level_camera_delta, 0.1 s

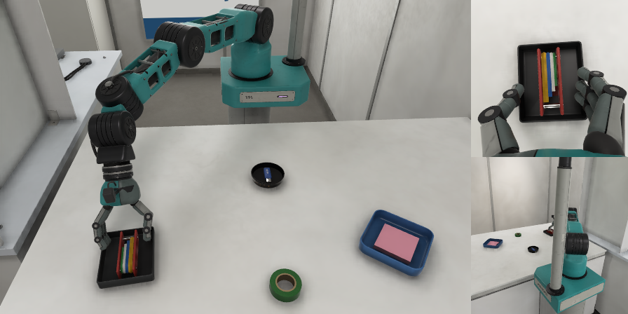R -231 582 480, 9 83 -55, -99 0 -17, 69, tips 0 -42 121, 19 42 123, 0 42 123, -19 42 123. Camera 635, 0 61 79, 100 0 0

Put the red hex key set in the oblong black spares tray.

R500477503500500500521t500489500i500512500m500512500r500512500
